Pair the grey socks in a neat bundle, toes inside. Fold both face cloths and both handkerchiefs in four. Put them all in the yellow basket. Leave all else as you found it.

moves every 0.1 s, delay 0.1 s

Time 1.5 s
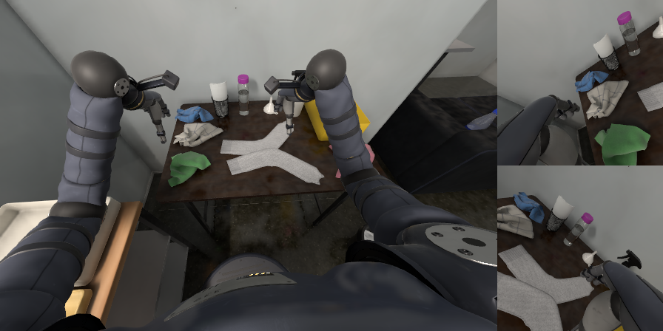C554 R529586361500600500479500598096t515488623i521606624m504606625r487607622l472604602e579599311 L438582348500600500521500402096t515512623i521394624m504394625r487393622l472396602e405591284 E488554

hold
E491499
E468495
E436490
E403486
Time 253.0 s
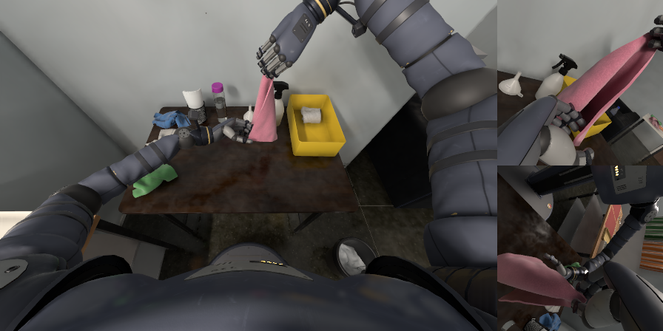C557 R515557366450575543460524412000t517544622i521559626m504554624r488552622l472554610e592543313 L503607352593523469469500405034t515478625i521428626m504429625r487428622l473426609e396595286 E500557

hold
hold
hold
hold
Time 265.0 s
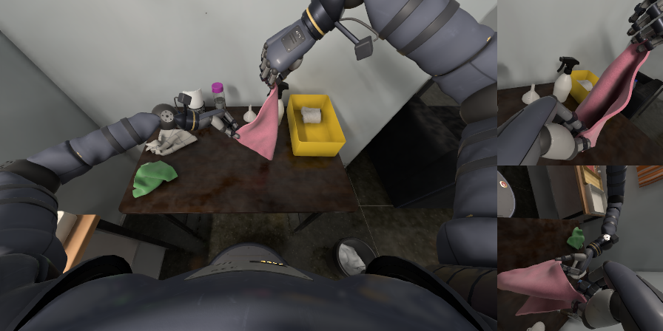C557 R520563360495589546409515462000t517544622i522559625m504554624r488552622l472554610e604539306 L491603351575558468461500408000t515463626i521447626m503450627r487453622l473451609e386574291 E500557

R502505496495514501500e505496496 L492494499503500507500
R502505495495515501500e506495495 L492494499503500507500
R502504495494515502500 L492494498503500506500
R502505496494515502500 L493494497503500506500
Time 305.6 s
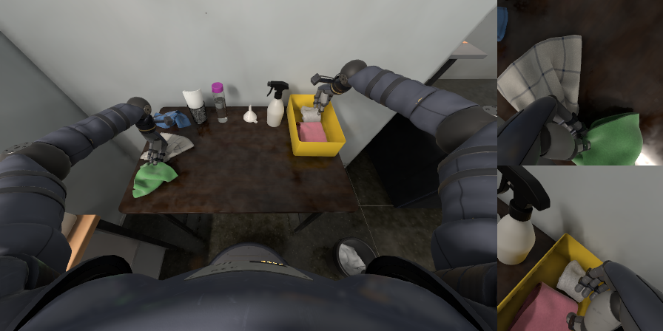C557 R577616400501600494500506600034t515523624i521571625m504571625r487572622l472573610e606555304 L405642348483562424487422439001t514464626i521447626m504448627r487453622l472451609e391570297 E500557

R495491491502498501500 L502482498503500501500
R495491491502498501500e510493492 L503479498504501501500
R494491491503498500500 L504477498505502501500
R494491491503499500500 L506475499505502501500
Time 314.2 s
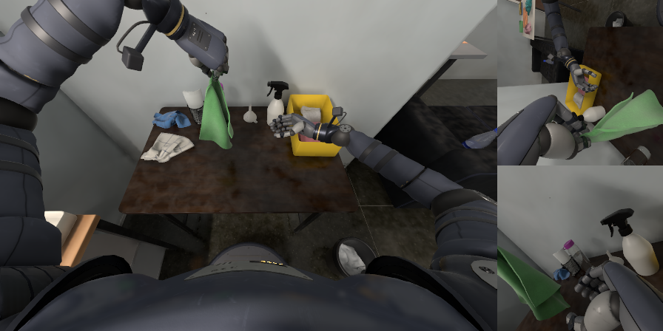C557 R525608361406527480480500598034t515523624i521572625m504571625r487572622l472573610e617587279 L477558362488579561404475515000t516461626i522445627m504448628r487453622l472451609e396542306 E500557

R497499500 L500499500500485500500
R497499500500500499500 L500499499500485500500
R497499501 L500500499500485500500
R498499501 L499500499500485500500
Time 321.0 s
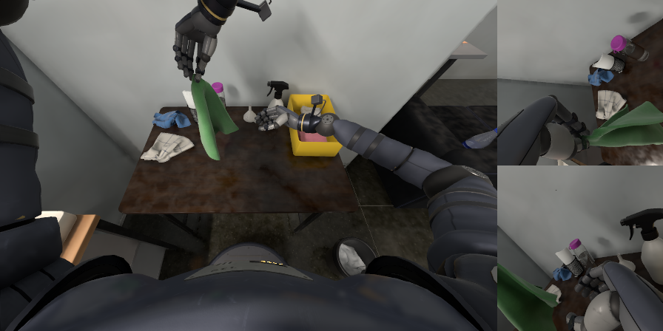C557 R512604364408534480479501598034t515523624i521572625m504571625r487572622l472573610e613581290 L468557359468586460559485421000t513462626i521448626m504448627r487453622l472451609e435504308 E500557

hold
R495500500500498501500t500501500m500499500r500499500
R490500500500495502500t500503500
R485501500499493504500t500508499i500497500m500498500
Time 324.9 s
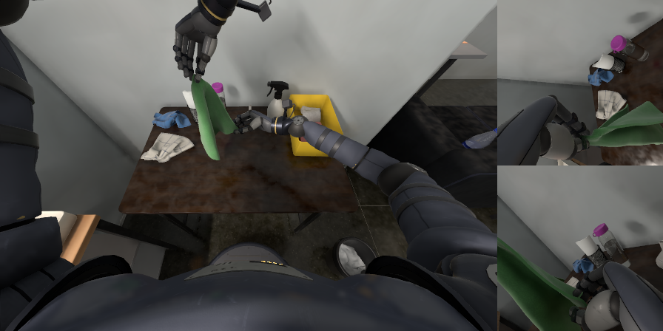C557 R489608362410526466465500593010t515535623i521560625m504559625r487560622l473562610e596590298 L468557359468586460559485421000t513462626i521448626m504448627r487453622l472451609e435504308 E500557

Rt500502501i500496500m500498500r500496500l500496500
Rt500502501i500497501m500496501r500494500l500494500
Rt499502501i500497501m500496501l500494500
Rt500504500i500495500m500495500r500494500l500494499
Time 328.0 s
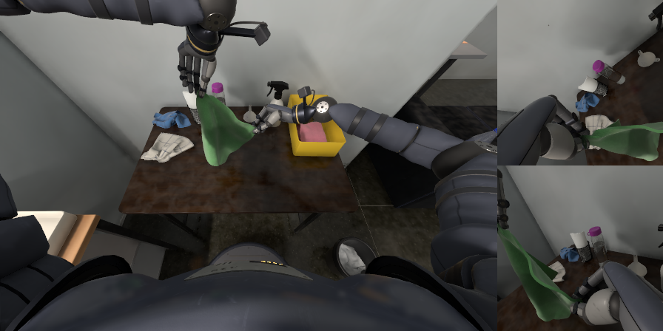C557 R508602356427559467458499591000t515539625i521553626m503549626r487547621l472549609e613567296 L470566354473595488528496404000t513462626i521448626m503448627r487453622l472451609e417503303 E500557

R520486489505501486500 L502513491506512493500
R518486489506501486500 L503513491506511492500
R516486490506501486500 L503513491505511492500e479509493
R513487491506501486500 L502512492504510493500
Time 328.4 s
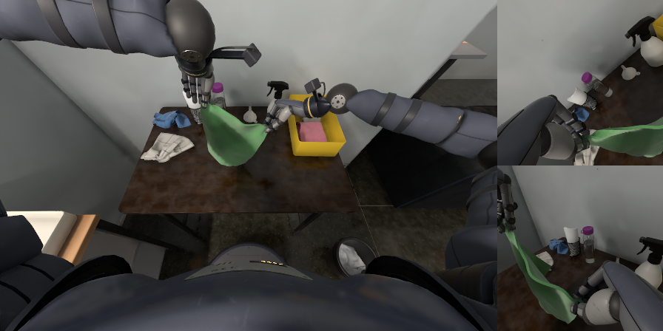C557 R518596351442578475460500592000t515539625i521553626m503549626r487547621l472549609e620551292 L472572350484599503507504400000t514462626i522447626m503448627r487453622l472451609e404508299 E500557

R511488491507501487500 L502511493504509493500
R509489492507502488500 L502510494503509493500
R508489492507503488500 L501509494503509494500
R507489492507504488500 L501509494503508494500
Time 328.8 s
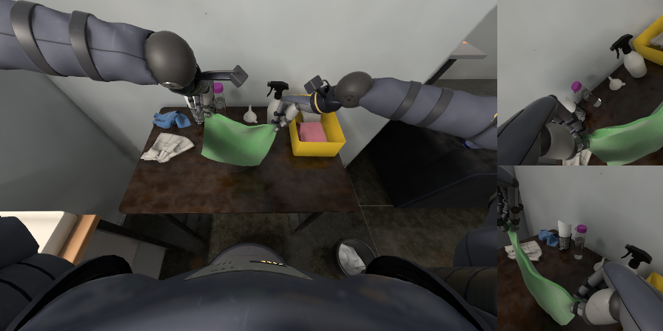C557 R524591348458590485463498593000t515539625i521553626m503549626r487547621l472549609e622545290 L473577347495599510493509401000t514462626i522447626m503448627r487453622l472451609e396514297 E500557

R506490492508505488500 L501509495503507494500
R505491493509505489500 L501509496502507494500
R504491494509505490500 L501509496502507494500
R503492494509506491500e496488503 L501507496502507495500
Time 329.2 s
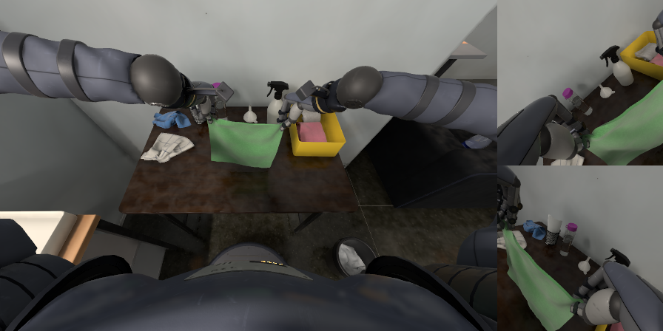C557 R527587345474596500469491595000t515539625i521553626m503549626r487547621l472549609e622541289 L474581345505599514483514402000t514462626i522447627m503448627r487453622l472451609e390520294 E500557

R501492495509506491500e494489506 L500506496501505496500
R500494496507504493500 L500504497500504496500
R500496497505503495500 L500503499500503497500
L500502500
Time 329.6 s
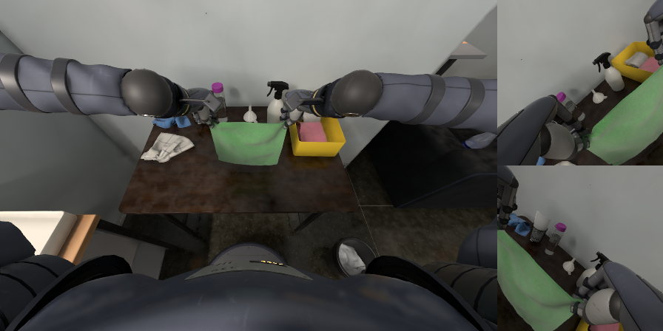C557 R528584344485598514475483595000t515539625i521553626m503549626r487547621l472549609e620537292 L475583344513598514477517404000t514461626i522447627m503448627r487453622l472451609e386524292 E500557

hold
hold
hold
hold
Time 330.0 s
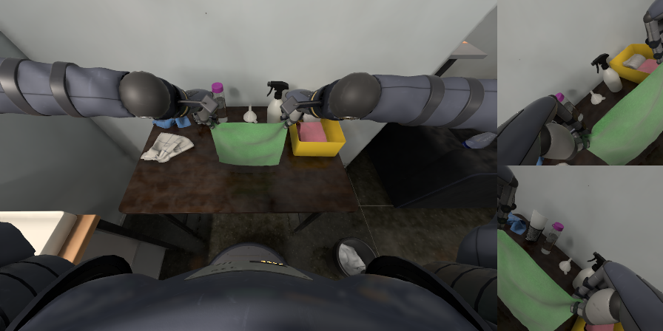C557 R528584344487598515476482595000t515539625i521553626m503549626r487547621l472549609e619537292 L475584344513598514476517404000t514461626i522447627m503448627r487453622l472451609e386524292 E500557

hold
hold
hold
hold
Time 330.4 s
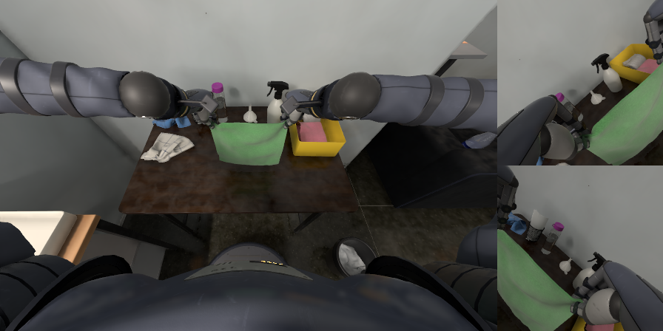C557 R528584344487598515476482595000t515539625i521553626m503549626r487547621l472549609e619537292 L475584344513598514476517404000t514461626i522447627m503448627r487453622l472451609e386524292 E500557

hold
hold
hold
hold
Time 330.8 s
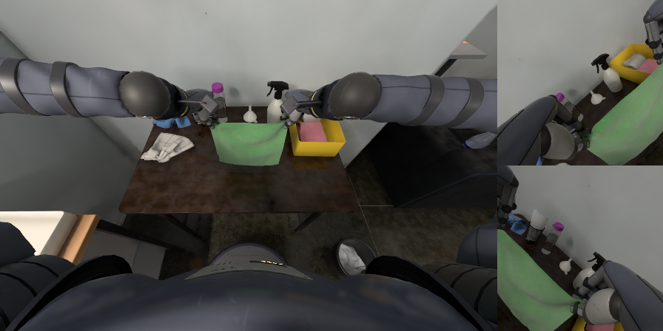C557 R528584344487598515476482595000t515539625i521553626m503549626r487547621l472549609e619537292 L475584344513598514476517404000t514461626i522447627m503448627r487453622l472451609e386524292 E500557

hold
R500505496 L499505496
R501511492 L499511492
R501515492 L499515493501501500500e499506501
R501516496 L499517497
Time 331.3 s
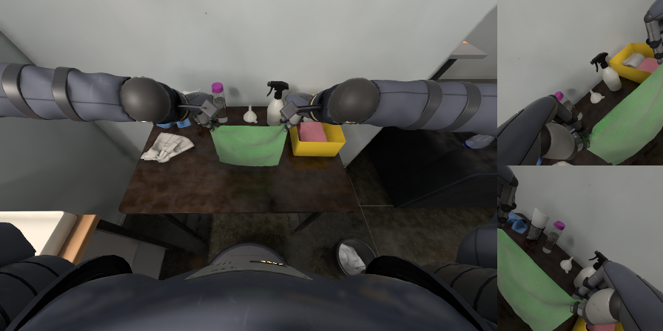C557 R529586342487598515476482595000t515539625i521553626m503549626r487547621l472549609e620538292 L474586342513598514476517404000t514461626i522447627m503448627r487453622l472451609e385525292 E500557

R501514508 L499515507
R500512519 L499512519
R500511526 L499510527500500501500
R500511529e491501509 L499511529
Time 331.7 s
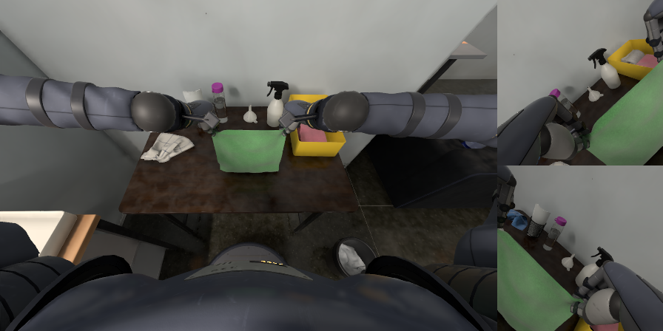C557 R529593347487598515476483595000t515539625i521553626m503549626r487547621l472549609e619543294 L474593347513598515475518405000t514461626i522447627m503448627r487453622l472451609e387529295 E500557

R500512527500501500500 L500512527e509504510
R500513524 L500514523e508505510
R500516522500500500500 L499516521e507507509
R500518520 L500517521
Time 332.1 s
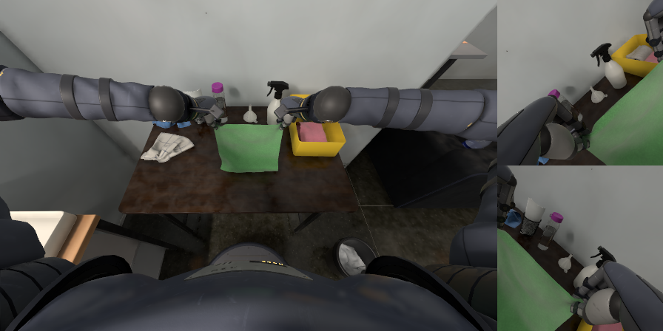C557 R529599358487598514476483596000t515539625i521553626m503549626r487547621l472549609e615544298 L474599358512598515475517405000t514461626i522447627m503448627r487453622l472451609e391532299 E500557

R501518520 L500517521
R501518521 L500518521
R500518521 L500518521
R500518520 L500517520
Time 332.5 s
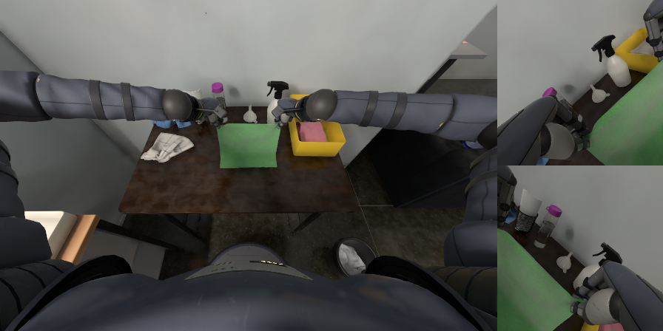C557 R529608368487598514476483596000t515539625i521553626m503549626r487547621l472549609e611548301 L474607368512598515475517405000t514461626i522447627m503448627r487453622l472451609e394536304 E500557

R500517520501500500500 L500517520
R500517520 L500518520501500499500e509510508
R500518520502500501500 L500518520e510510508
R500518519 L499518520502499500500e510514508
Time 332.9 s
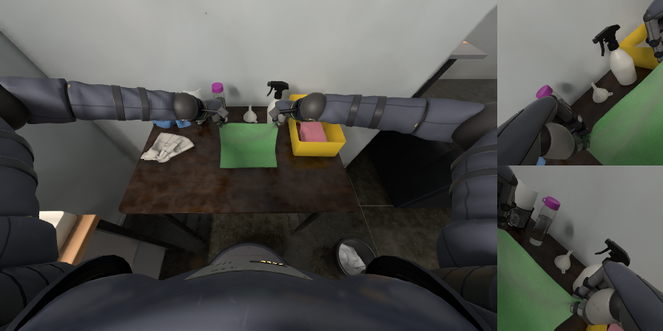C557 R529616377487598515476483595000t515539625i521553626m503549626r487547621l472549609e607553304 L474615377513598515475518405000t514461626i522447627m503448627r487453622l472451609e399541308 E500557

R501517518502501500500 L499517518502499500500e509515507
R500515517 L500515516502500499500e510512507
R500513513 L500512513e506510504
R500509509501500501500 L500509509501500500500e504509503
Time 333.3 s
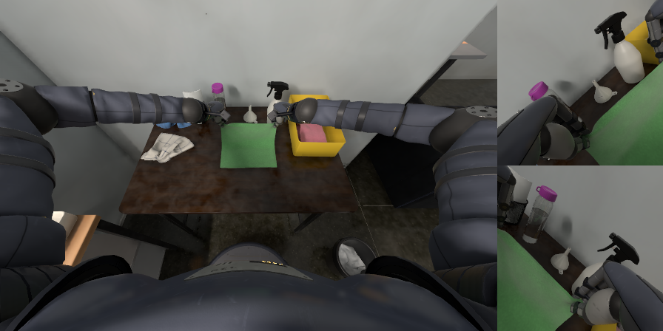C557 R529623385487598517476481595000t515539625i521553626m503549626r487547621l472549609e602557307 L474623385514598517476520405000t514461626i522447627m503448627r487453622l472451609e403547310 E500557

R500505504 L500504505e503505502
R500501501501500500500 L500501501e500501500
hold
hold
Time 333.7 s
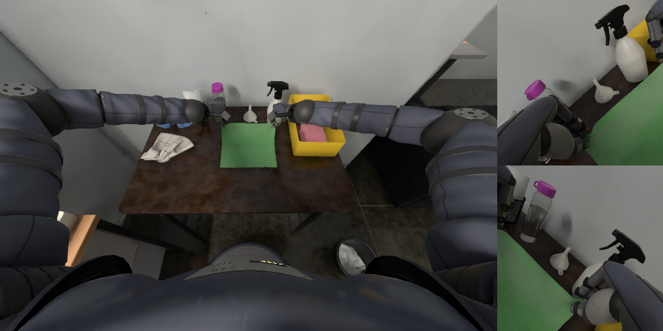C557 R529625386486597518477479595000t515539625i521553626m503549626r487547621l472549609e602558307 L474625387513597518476521405000t514461626i522447627m503448627r487453622l472451609e404548311 E500557

R500498495502500500500 L500499495502500499500
R501497489503500501500 L500499489503500499500
R501497484505501502500 L499498484505499499500
R501497480506501502500 L499498480506499498500
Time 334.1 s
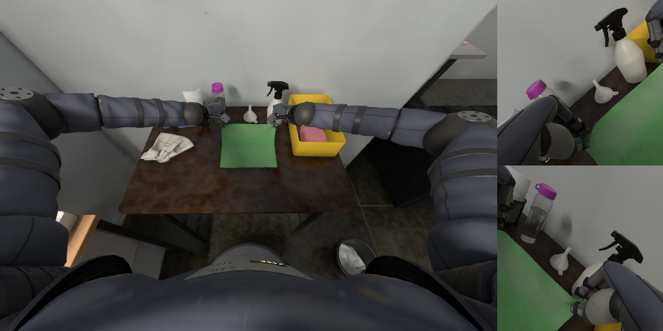C557 R529624383486597521477476594000t515539625i521553626m503549626r487547621l472549609e605560304 L474624384514597521476524406000t514461625i522447627m503448627r487453622l472451609e400551308 E500557

R501498478507501502500 L499499478507499498500
R501500477507501502500e514511486 L499500477507499498500e485514487
R501503477507501502500 L499503476507500498500e486514487
R501506477507500502500 L499506477507500498500e488518487
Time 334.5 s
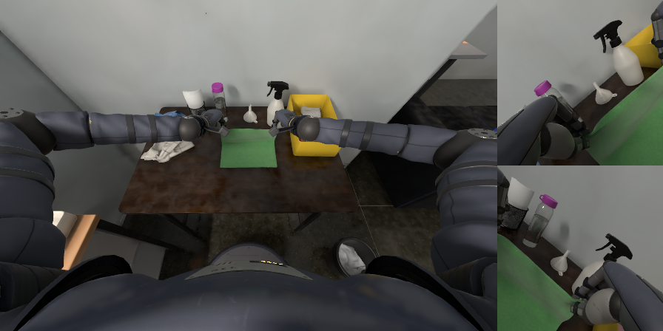C557 R529623374483593532479465591000t515539625i521553626m503549626r487547621l472549609e612566298 L474624374517593532479535409000t514461625i522446627m503448627r487453622l472451609e392557302 E500557

R500509477507500502500 L500509477507499498500e489520487
R500512477507501502500 L500512477507499498500e492521488
R501514478507501502500 L499514479507499498500e494521488
R500515480506500502500 L499515481507500498500e496520489
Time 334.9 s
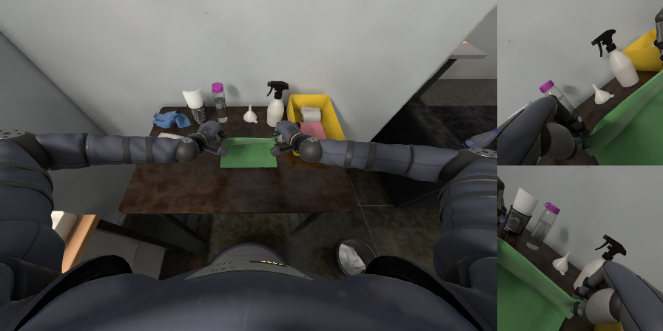C557 R529627365481589541481456588000t515539625i521553626m503549626r487547621l472549609e614572293 L473627366519589541480544412000t514461625i522446627m503448627r487453622l472451609e389564298 E500557

R500516483506500501500 L500516482506500498500
R500517484506501501500 L500517483506499498500
R501517485506501502500 L500517484506499498500
R500519485506500502500 L500519485506500499500
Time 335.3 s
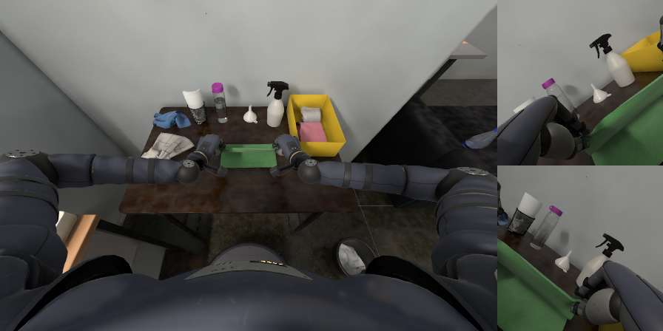C557 R529634358480585549483447583000t515539625i521553626m503549626r487547621l472549609e616580287 L473634358521584550483553417000t514461625i522446627m503448627r487453622l472451609e388573293 E500557

R500519487505500501500 L500519487505500499500
R500518490504500501500 L500519489504500499500
R500515493503501501500e497510496 L499516492504500499500e504511497
R500512495503501501500 L500512494
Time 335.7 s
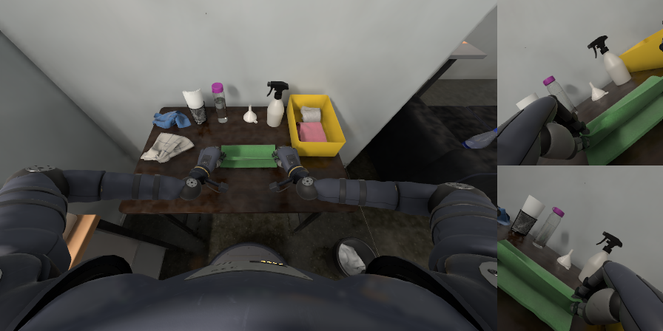C557 R529642352478580556485440579000t515539625i521553626m503549626r487547621l472549609e615589282 L473643352523579557484560422000t514461625i522446627m503448627r487453622l472451609e389582289 E500557

R500507497
L500502499
hold
hold
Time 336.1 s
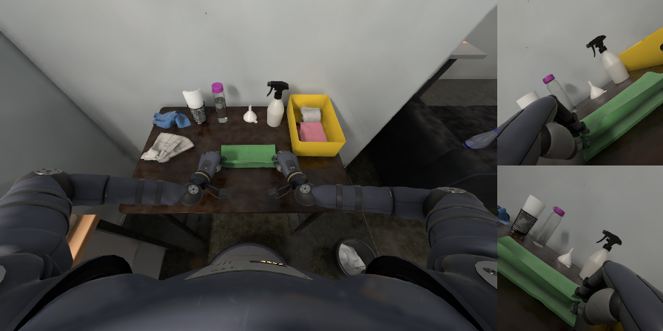C557 R529645351478578558485438577000t515539625i521553626m503549626r487547621l472549609e614590281 L473645351523579558484561423000t514461625i522446627m503448628r487453622l472451609e390583289 E500557

R500498499i500488496m501494497 L500498499
R500497498t501511496i500494498m501499498r500505501l499505501 L500497497t502487495i499507497m501503497r500495500l499495500
R500496494t500498498i500505499m501510499r500511501l499512501 L500496494t501501498i499496499m500493498r500490500l499488501
R500495490t500489499i499512500m501516499r500515501l501515500 L500495490t501511499i499489499m500487498r499483500l500482500
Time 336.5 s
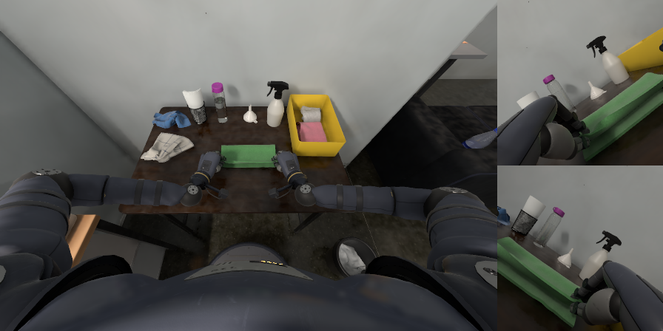C557 R529644350478578558485438577000t515538625i522552626m504550626r487550622l472551610e614590281 L473644350523579557484561423000t514460625i522445627m504446627r487451622l472449609e389583289 E500557

R501493487t500488499i499510498m500516500r501510499l500513500 L499493487t501513499i499488498m500488498r500487500
R502490485t500489500i500512499r500509499l501506499 L498490485t500512500i500490499m501491499r501491500
R502486486t500496500i500506500m500503500r500506500l500506500 L498485486t500505500i500496500m501497500r501495500l501496500
R502483489e508491497 L498483489
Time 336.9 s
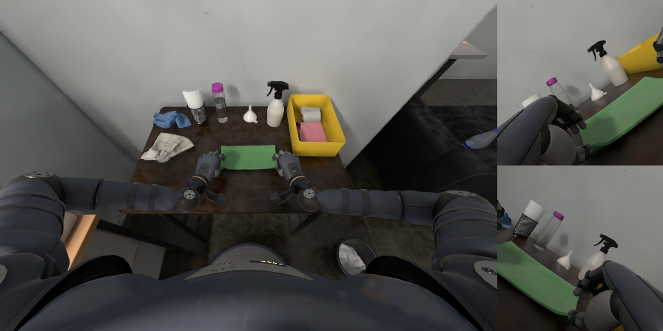C557 R529640344478578558485439578024t515527624i521565625m504567625r488564621l472565609e617589278 L473640344523579557484561422025t515473624i521433625m504433625r487436622l472433609e387582287 E500557

R502488494l500503500e505492500 L499489494i500501500
Ri500499500 Lt500499500
R500500500 L500500500
hold
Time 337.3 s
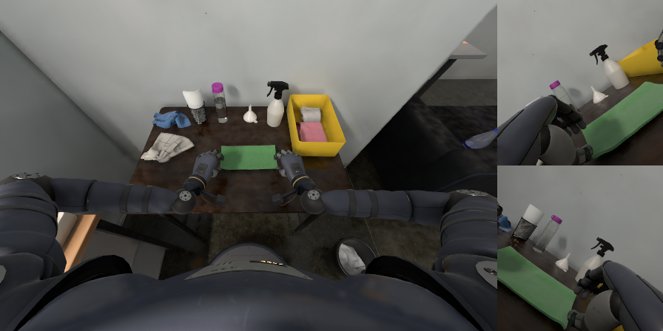C557 R530636342478578558485439578025t515527624i521566625m504567625r487566622l472569609e619586278 L472637342523579558484561423024t515473624i521434625m504433625r488433622l473431610e385580285 E500557

R500500500499500500500
R499497501496499499500 L499497501499499500500
R498494503493499497500 L497495502496499501500
R498491504490499496500 L495492502493500503500e496485504
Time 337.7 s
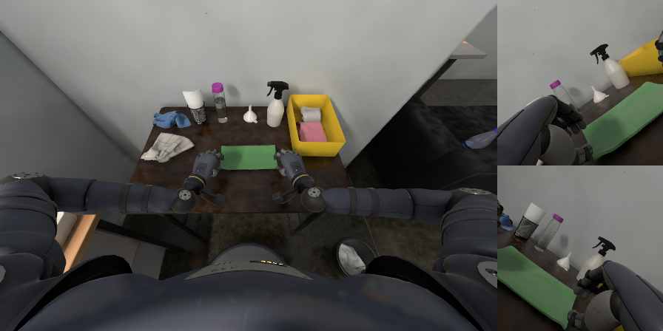C557 R530635342479582553484443581024t515527624i521566625m504567625r487567622l472569609e619584279 L472636342522580555485559421024t515473624i521434625m504433625r488433622l473431610e384579285 E500557

R497488505487498495500t500497500i500503500m500502500r500503500l500503500 L494489503492500503500t500502500i500498500m500498500r500498500l500498500e495481505
R496487505485497494500 L494488503491499503500
R495487505484497493500t500498500m500502500 L493488504490499504500
R495488506484497493500 L493488504490499504500
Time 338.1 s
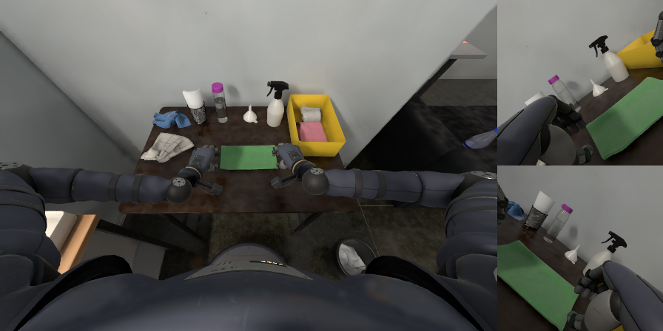C557 R529631344484592536477461589029t515525624i521569625m504568625r487569622l472571609e619578284 L469631343518587546483548414027t515474624i521432625m504432625r488432622l473429610e382573287 E500557

R495489506484496493500t500498500i500502500m500503500r500503500l500503500 L493488504490499503500
R495491506486495494500i500502500 L493489504491499503500
R495492505487495494500t500498500e491477518 L493490504492499503500t500503500i500497500m500497500r500497500l500497500
R495493505489495494500e490479517 L493491504492499503500
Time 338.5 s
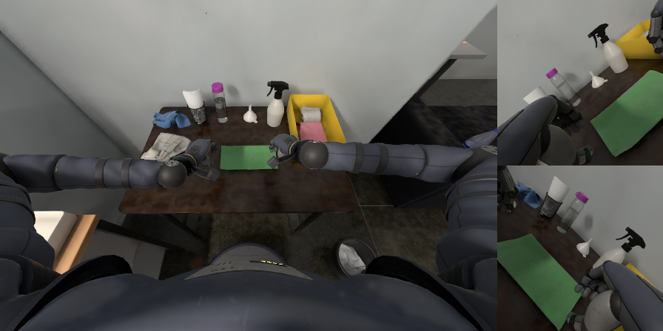C557 R527627346492599514468484594033t515523624i521571625m504571625r487572622l472574609e616568293 L466627344513594533482535408028t515475624i521432625m504431625r488431622l473429610e381565288 E500557

R494493506491495495500t500497500i500503500m500503500r500502500l500502500e489483515 L492491504493498503500
R494495505493495496500 L492492504494498502500
R494496505496495497500 L493493504494498502500t500504500i500497500m500497500r500496500l500497500
R494498504498495498500 L493495504495498502500
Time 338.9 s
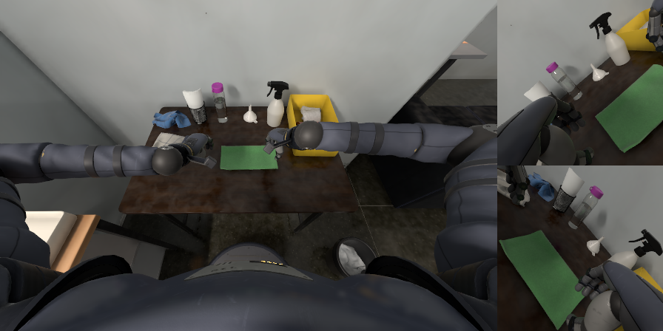C557 R524624348499600501459499591038t515520624i521574626m504574625r487574622l472576609e611560300 L462623346508597522484523404035t515478624i521428625m504428625r487428622l473426610e380558289 E500557

R494500504499494498500 L493496504496499502500
R494500504500493498500 L492496504496498501500
R494500505501493499500t500497500i500502500m500502500r500503500l500503500 L492496504496498501500
R493501504501492500500 L492496504497498501500
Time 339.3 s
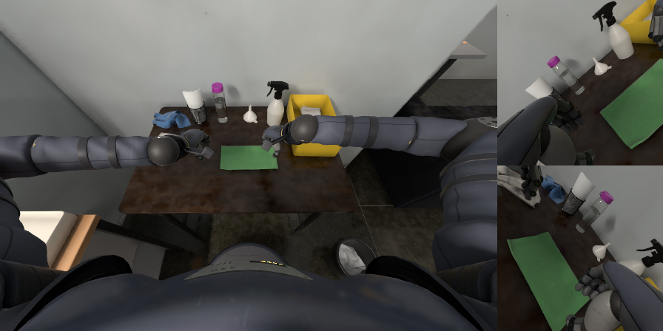C557 R522624350502600501450500587040t515520624i521574626m504575625r487575622l472577609e608559303 L458621347505599516486517402040t515481624i521426625m504426625r487425622l473424610e379555289 E500557

R493501504501491499500i500502500 L493497504497498501500
R493501505500491499500 L493497505497497501500e501492502
R493502505500490500500 L492497505497497501500
R493502505501489500500 L492497505497497501500
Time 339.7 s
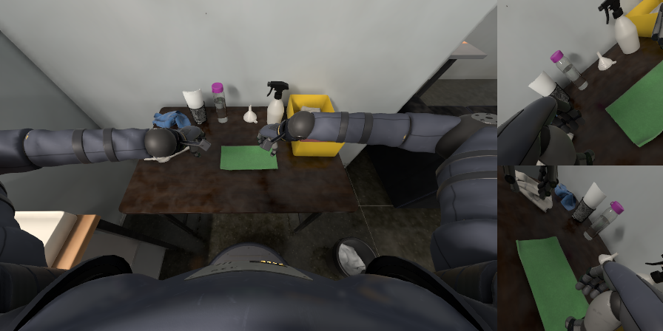C557 R518625352503600501438501579044t515518624i521576626m504576626r487577622l472579609e606558304 L455620349503599512490512401040t515481624i521426625m504426625r487425622l473424610e379552289 E500557

R492502505501488500500t500498500i500502500m500502500r500502500l500502500 L492497505497497501500
R491503505500488500500 L492497505497498501500
R492504505500487500500m500502500 L492497505497497501500
R491505505499486500500e491494507 L492498505497497501500
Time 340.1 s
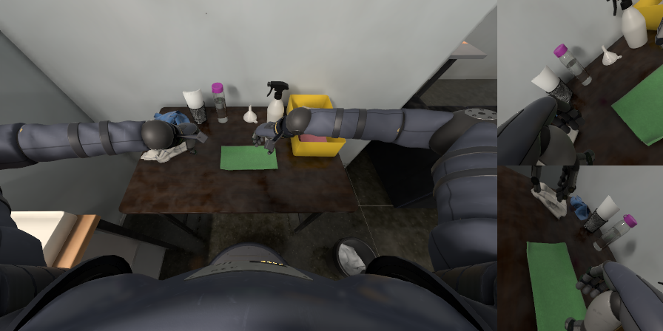C557 R515626354503600502424500565047t515516624i521578626m504578626r487578622l472581609e603557307 L451619351502600507494507400040t515481624i521426625m504426625r487425622l473424610e379550289 E500557

R491505505499486500500e490496507 L492498504498497501500
R491505505500485501500e489498507 L492498505498497501500
R491507505500484501500t500496500i500504500m500504500r500504500l501504500e488501507 L491498505498496500500
R491507506500484500500e488507506 L492499505498496500500
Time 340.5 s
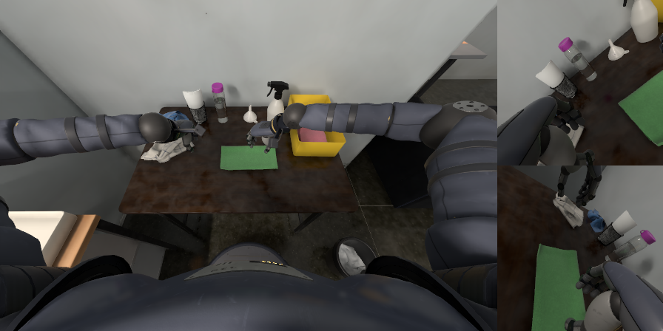C557 R511629356502600502413501549048t515516624i521578626m504578626r487579622l472581609e600555309 L448618353501600504498504400040t515481624i521426625m504426625r487425622l473424610e379549289 E500557

R490507506499483500500e486513506 L492498505498497500500
R490509505499482501500l500501500e485514506 L492499506499497500500
R490510505500482501500e483516506 L491499506499496500500
R490509506500483500500 L492499505499496500500
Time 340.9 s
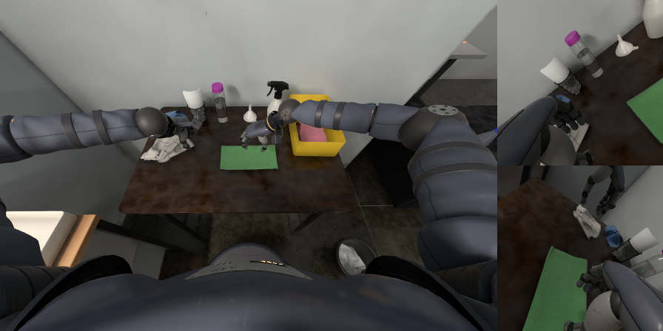C557 R506633359501600501402500521055t514512624i521582626m504582626r487582622l473585609e592562312 L444618356501600501504501400040t515481624i521426625m504426625r487425622l473424610e378548288 E500557

R490509505499484500500 L493499504499497501500
R492508504499487500500 L494500503500497500500
R495506503500491500500 L496500503500498500500
R497503501501495501500
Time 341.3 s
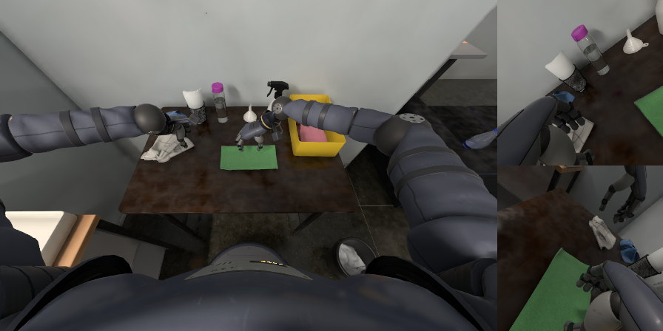C557 R502636361501600500400501501055t514512624i521582626m504582626r487582622l473585609e584567314 L441618357500600500509500400040t515481624i521426625m504426625r487425622l473424610e378548288 E500557

L500499500
R500500500500500500500
hold
R500500500
